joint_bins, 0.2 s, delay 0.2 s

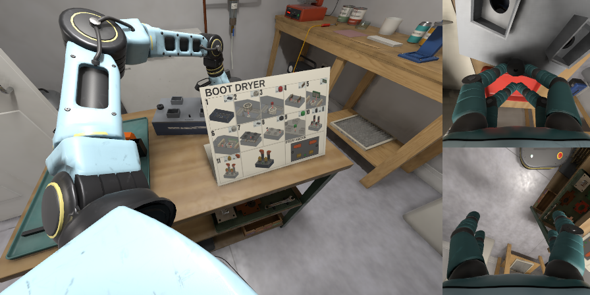R joints -11 131 25 119 -49 79 129, 381 -260 184, 0 0 -100, 0 100 0, 112, tips 19 -66 131, 19 66 131, -19 66 131, -19 -66 131. L joints -42 126 25 76 -53 62 69, 557 439 97, 24 -10 -97, 37 93 0, 23, tips 18 19 130, 19 -20 131, -19 -5 131, -19 7 131. Torso joints 573. Base. Head 42 48. Camera 111 53 472, 49 45 -74, 67 -74 0

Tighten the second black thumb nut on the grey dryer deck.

128 128 128 128 128 128 128 255 128 128 128 128 128 128 128 128 128 128 128 128 124 127 133 123 132 134 107 12 128 128 129 128 129 128 128 129 128 128 127 128 128 128 128 128 128 128
